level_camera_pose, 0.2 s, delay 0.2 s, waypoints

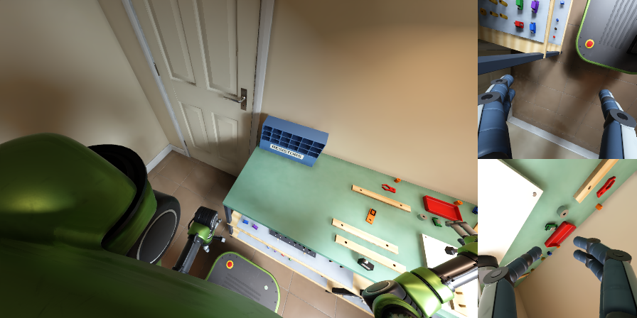R 849 667 148, 48 63 61, -37 -48 79, 49, tips 0 -33 145, 12 33 146, -12 32 146. L -133 873 190, 8 97 24, -31 26 -91, 126, tips 0 75 145, 12 -74 147, -12 -74 147. Base. Camera 1577, 0 79 61, 100 0 0
R712667287548563561463452579049t500500500i500500500m500500500 L467718298508597524469526409126t500500500i500500500m500500500 B500500500

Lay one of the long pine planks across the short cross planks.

R717661295563546562482431570050t500499500i500499500 L467718298508596525469527409126 B500501500
